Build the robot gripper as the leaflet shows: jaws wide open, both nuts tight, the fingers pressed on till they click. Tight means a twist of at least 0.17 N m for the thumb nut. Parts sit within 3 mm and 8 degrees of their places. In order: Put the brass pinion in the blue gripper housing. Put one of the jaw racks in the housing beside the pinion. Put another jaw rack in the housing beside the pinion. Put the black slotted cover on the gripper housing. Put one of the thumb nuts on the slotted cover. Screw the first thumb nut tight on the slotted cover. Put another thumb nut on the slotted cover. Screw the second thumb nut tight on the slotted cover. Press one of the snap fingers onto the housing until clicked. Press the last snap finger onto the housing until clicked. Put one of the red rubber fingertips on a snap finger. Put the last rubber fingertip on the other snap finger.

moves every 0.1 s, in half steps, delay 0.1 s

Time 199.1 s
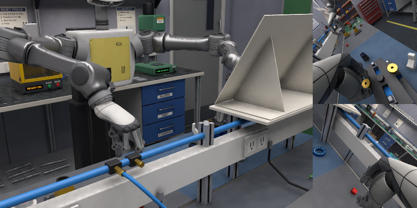C516 R478585442497600502582503442032t515526634i526575636m507575636r489543571e383514505 L561598530502600502582497557016t516465634i526431635m507433635r488453560e574529634

Lt501487496
Lt501486496
Lt501489496i499506498m500504498
Lt500494498i499504499m500502499
L500496503t500499500i500501500m500501500
Lt500500501i500499500m500499500
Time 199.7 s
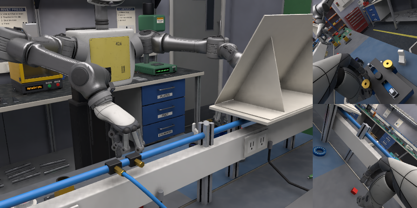C516 R478585442497600502582503442032t515526634i526575636m507575636r489543571e383514505 L560598530502600502590498544017t516466634i526432635m507433635r488453560e571532628

Lt500501500
L498498504500478500500i500499500m500499500
L500498503501434499500t500501499i500499500m500499500
L501498504500408497500t499504500i500495500m500495500e530458565
L500496506497410500500i500495500r500502505e520438552
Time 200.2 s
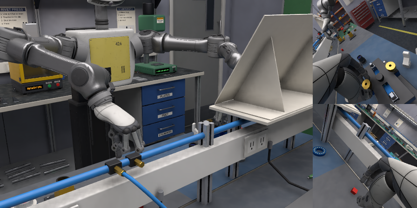C516 R478585442497600503582504442032t515526634i526575636m507575636r489543571e383514505 L561598529502600504579496561021t515468634i526430635m507432635r488453560e573530633

L497496506496422501500r500501506e507430531
L497498503497428500500t500501500i500499500e499436514
L497500503497430500500i500501500r501501506e497452506
L496498504497432500500
L495500507497434500500r501502504
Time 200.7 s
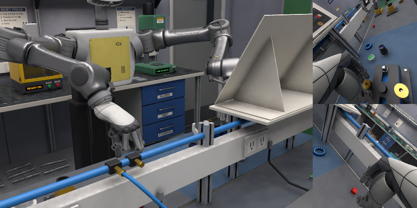C516 R478584442498600502582503442032t515526634i526575636m507575636r489543571e383514505 L565598529500600504520496598029t515472634i526425635m507427635r489455567e576513641

L497500506499422499500i500501500r500501502
L497498503499402499500e496542474
L497498500499386499500e483532445
L497498500499382499500e472522425
L492498500499382499500e460518409
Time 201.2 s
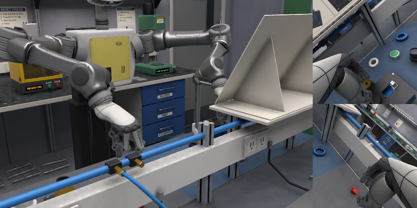C516 R478584442497600502582504442032t515526634i526575636m507575636r489543571e383514505 L569598532497600502446496584027t515470634i526427635m507427635r489457571e576520639

Re510504499 L494496500500380497500t499503500e451516399
L496498501503380497500e441522394
L497494500503382497500e438522400
L496500504504412499500e448524425
L498500504503456497500e471514459
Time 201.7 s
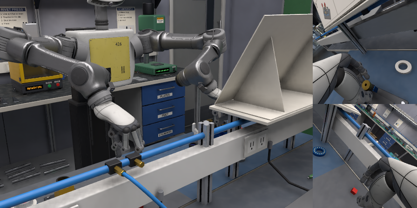C516 R478584442498600502582503442032t515526634i526575636m507575636r489543571e383514505 L569598537496600497400496495029t515472634i526427635m507427635r489457571e565525617

hold
hold
L498500504
L499498501
Lt500498500i500502500m500502500
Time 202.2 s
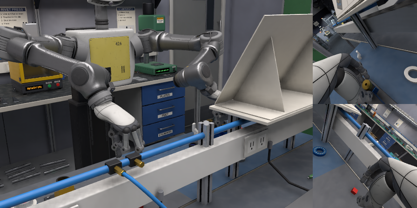C516 R478584442497600502582503442032t515526634i526575636m507575636r489543571e383514505 L568598539498600498403497475029t515472634i526427635m507427635r489457571e561526613

L500500503t501495500i500505500m500505500
L501500504i500505500
Lt501496500i500505500m500505500
Lt501496500i500505500m500505500
Lt500501500i500501500m500505500
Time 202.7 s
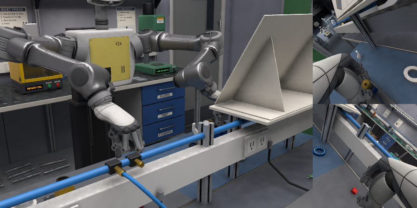C516 R478585442497600502582503442032t515526634i526575636m507575636r489543571e383514505 L568598539498600498403498476020t515468634i526432636m507432635r489457571e561526612

Lt500497499i499502499m500501499
Lt501491497i499505498m500503498r500500498
L500500503500510500500t501489497r500500497
L500498503500550500500t501490498r500500497
L503498503500592500500t501491498i499506499m500504499r500500497
L503498506499614501500t500491498r500500497e553480585
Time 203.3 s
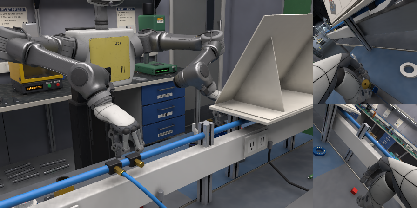C516 R478585442498600503582503442032t515526634i526575636m507575636r489543571e383514505 L569598537498600499400498498018t516467634i526433635m507433635r489457568e563526615

L501498504499618501500t501489497i499506498m500505498r500500497e551482592
L501498504500618503500t501487497i499506498r500500497e544488590
L500498503500618503500t501486496i498507497m499505497r500499497e537490585
L500500503497618503500t501486496r500499497e525484569
L500498503497614503500t501487496r500499497
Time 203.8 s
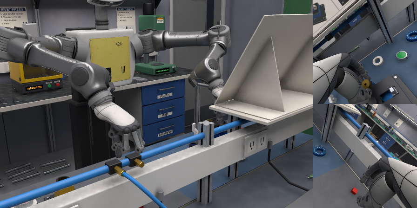C516 R478585442497600502582504442032t515526634i526575636m507575636r489543571e383514505 L568599532498600503448496585017t516467634i526433635m506434635r489456563e575521637

L500498503497594503500t501487496i499508498r500499498e499458514
L500498503497572503500t500488497e489448488
L501498501499560501500t500488497m501505499r500498499e484452474
L501498501500558500500t500488497e487480471
L501498501500560500500t500488496e501536486
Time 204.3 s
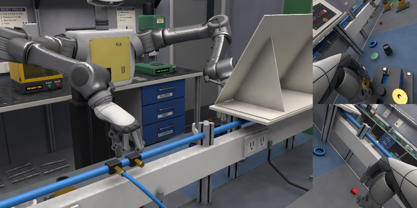C516 R478584442497600502582503442032t515526634i526575636m507575636r489543571e383514505 L565598529500600503518497598017t516466634i526432636m507434635r489454561e575510641

L499498501500564500500t500487496e510588493
L499498501501568501500t500487496e506610486
L500498503501580501500t500487496e490610463
L500498503501598501500t500487496e468586424
L498498504501584501500t500487496e463552420
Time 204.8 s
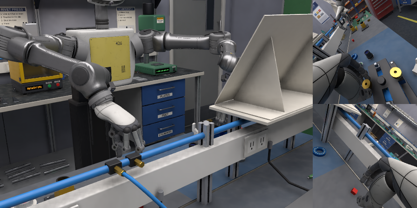C516 R478585442497600502582504442032t515526634i526575636m507575636r489543571e383513505 L561598529502600502573497568017t516466634i526432636m507434635r489453560e575527638

L496496504501546501500t500488497
Lt500488496
Lt500487496
Lt500489497i499507498m500503499
Lt500495499i499503499m500502499
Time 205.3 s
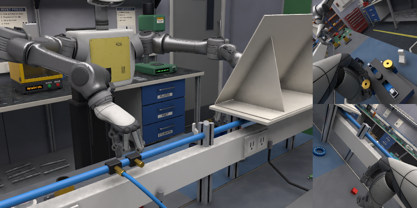C516 R478585442497600502582503442032t515526634i526575636m507575636r489543571e383514505 L559598530502600502590498544017t516467634i526433636m507435635r489453560e571533629

L500496506t500501500i499500500m500500499
Li500499500m500499500
hold
L500496503501470499500t500501500i500499500m500499500
Re511506498 L501498504501424499500i500498500m500499500e527474556
L501498507500406500500t499504500i500496500m500496500e529454568
L498496507497414500500e516430545
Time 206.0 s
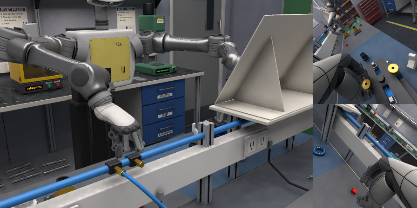C516 R478585442497600503582504442032t515526634i526575636m507575636r489543571e383514505 L561598529502600504571496571022t515469634i526429636m507432635r489453560e574530634

L497496503497426500500t500502500e499408514
L500498503497430500500i500499500m500498500r500501502e490410501
L500496503497432500500m500498500r500501505
L495500507499436501500r500501506
L494498505497438500500r500501506
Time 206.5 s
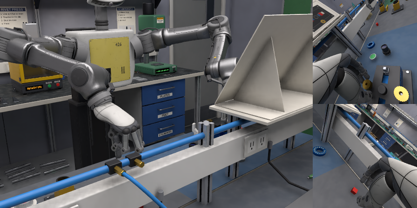C516 R478585442497600503582504442032t515526634i526575636m507575636r489543571e383514505 L565598529499600504514496599028t515472634i526427636m507428635r489455564e575511641

L497500506499424499500r500501505
L499500501499404499500r500502504
L497498500499388499500r500501503e488534454
L497498500499382499500e474520427
L493496498500382497500e460514406
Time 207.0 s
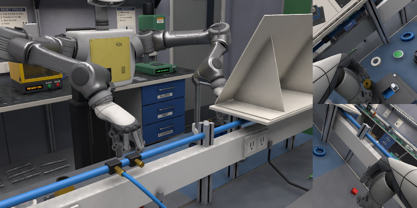C516 R479584442497600502582504442032t515526634i526575636m507575636r489543571e383514505 L569598532496600502439496579026t515469634i526427636m507427635r489457571e575518639

L496498501502382496500t499503501e449516397
L496498501502382496500e444520400
L499498501503382497500t500501500e438524402
L499496501503406497500e444520418
Re509506498 L496498504503452497500
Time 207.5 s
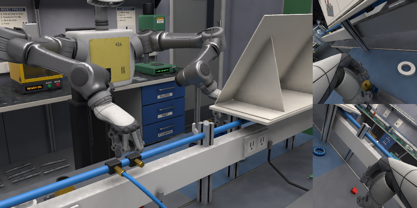C516 R478585442498600502582503442032t515526634i526575636m507575636r489543571e383514505 L569598538497600498401496488029t515472634i526427636m507427635r489456571e564522617

hold
hold
L501494501500500500500
Lt500497500i500505499m500503500
L499500501t501496500i500506499m500505500
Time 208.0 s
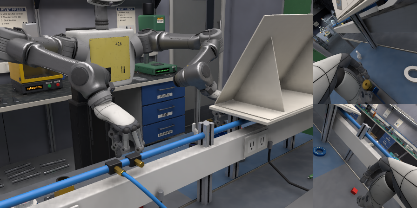C516 R478584442497600502582503442032t515526634i526575636m507575636r489543571e383514505 L568598539498600499403497476029t515472634i526427636m507427635r489456571e561524612

Lt501496500i500506500
L500500503t501496500i500502500m500505500
Li500499500m500502500
Lt501497500m500499500
Li499503499m500502499
Lt500493498i499507499m500505498r500500498
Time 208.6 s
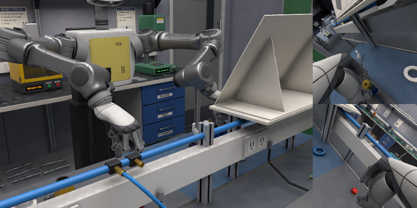C516 R478585442497600502582503442032t515526634i526575636m507575636r489543571e383514505 L568598539498600499403497476020t516467634i526430635m507431636r489456571e561524612

L503498503500524500500t501488496i499509498m499509497r500500497
L503498503500568500500t501488496r500500497e531486542
L501498504499604501500t501487496i499508498r500500497e549480574
L501498504499616501500t501487496i499507498r500500497e553482587
L501498504499618501500t501487496r500500497e550490590
